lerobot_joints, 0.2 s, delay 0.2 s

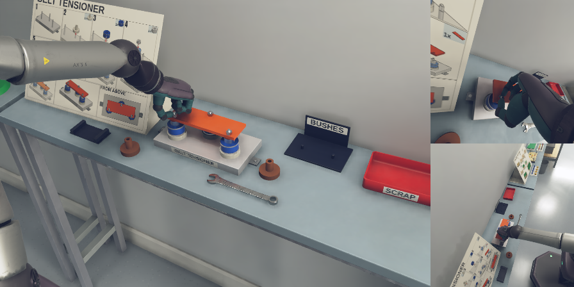R joints -47 34 -49 92 10 32 29, 618 75 957, -1 2 -100, 91 -41 -2, 2, tips 18 34 106, 18 58 108, 7 44 64, -10 41 57, -21 41 52. Torso joints 606. Base. Camera -100 -523 1641, 63 43 -64, 52 -85 -6
{"j1.pos": -47.5, "j2.pos": 34.5, "j3.pos": -48.5, "j4.pos": 92.5, "j5.pos": 10.0, "j6.pos": 32.1, "j7.pos": 29.3, "grip.pos": 2, "thumb_x.pos": 18.3, "thumb_y.pos": 34.2, "thumb_z.pos": 105.7, "index_x.pos": 18.3, "index_y.pos": 58.2, "index_z.pos": 107.8, "middle_x.pos": 6.7, "middle_y.pos": 43.8, "middle_z.pos": 63.6, "ring_x.pos": -9.6, "ring_y.pos": 41.4, "ring_z.pos": 57.4, "little_x.pos": -21.4, "little_y.pos": 40.6, "little_z.pos": 52.0, "t1.pos": 606.2, "forward.pos": 0.0, "left.pos": 0.0, "turn_left.pos": 0.0}

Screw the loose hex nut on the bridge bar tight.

{"j1.pos": -53.2, "j2.pos": 55.8, "j3.pos": -65.9, "j4.pos": 72.1, "j5.pos": 13.5, "j6.pos": 70.4, "j7.pos": 77.5, "grip.pos": 0, "thumb_x.pos": 18.5, "thumb_y.pos": 43.8, "thumb_z.pos": 101.5, "index_x.pos": 20.3, "index_y.pos": 47.5, "index_z.pos": 102.5, "middle_x.pos": 6.7, "middle_y.pos": 44.8, "middle_z.pos": 62.7, "ring_x.pos": -10.6, "ring_y.pos": 42.3, "ring_z.pos": 55.8, "little_x.pos": -21.4, "little_y.pos": 41.7, "little_z.pos": 50.7, "t1.pos": 606.1, "forward.pos": -0.1, "left.pos": 0.0, "turn_left.pos": 0.0}
